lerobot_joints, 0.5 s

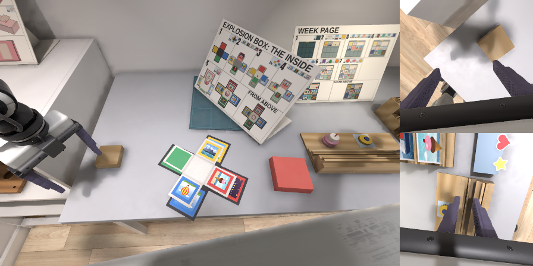R joints 77 92 -93 55 -76 70 60, 311 -755 108, 14 -3 -99, -97 17 -15, 28. L joints 104 61 -116 116 -90 74 -74, 401 281 118, 0 0 -100, 79 -62 0, 114. Torso joints 404. Base. Head -10 54. Camera 142 -12 564, 58 -10 -81, -17 -98 0
{"right_j1.pos": 77.1, "right_j2.pos": 92.5, "right_j3.pos": -93.0, "right_j4.pos": 55.3, "right_j5.pos": -76.2, "right_j6.pos": 70.0, "right_j7.pos": 60.4, "right_grip.pos": 22, "left_j1.pos": 103.6, "left_j2.pos": 60.5, "left_j3.pos": -116.4, "left_j4.pos": 116.1, "left_j5.pos": -90.5, "left_j6.pos": 74.0, "left_j7.pos": -74.0, "left_grip.pos": 89, "t1.pos": 404.2, "forward.pos": 0.0, "left.pos": 0.0, "turn_left.pos": 0.0, "pan.pos": -9.9, "tilt.pos": 53.9}

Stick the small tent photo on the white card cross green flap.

{"right_j1.pos": 72.9, "right_j2.pos": 89.5, "right_j3.pos": -96.4, "right_j4.pos": 52.4, "right_j5.pos": -70.8, "right_j6.pos": 64.2, "right_j7.pos": 59.1, "right_grip.pos": 22, "left_j1.pos": 103.6, "left_j2.pos": 60.5, "left_j3.pos": -116.4, "left_j4.pos": 116.1, "left_j5.pos": -90.5, "left_j6.pos": 74.0, "left_j7.pos": -74.0, "left_grip.pos": 89, "t1.pos": 404.2, "forward.pos": 0.0, "left.pos": 0.0, "turn_left.pos": 0.0, "pan.pos": -9.9, "tilt.pos": 53.8}
